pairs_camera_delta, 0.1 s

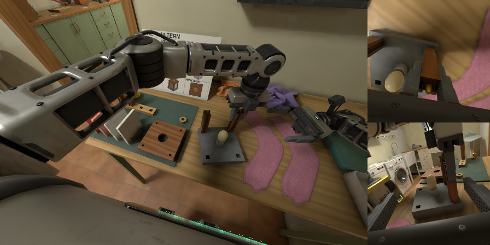R 326 4 415, -100 4 -2, -4 -79 62, 110. L 200 -21 464, 0 62 79, 100 -4 3, 23. Base. Head 14 52. Camera 471, 0 -62 -79

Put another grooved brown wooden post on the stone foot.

R: position x=+0 y=+0 z=+0 | L: position x=+1 y=+1 z=+3 rotation rx=+0.2 ry=+0.0 rz=+0.0 grip=-23 | base forward=+0 left=+0 turn_left=+0.0
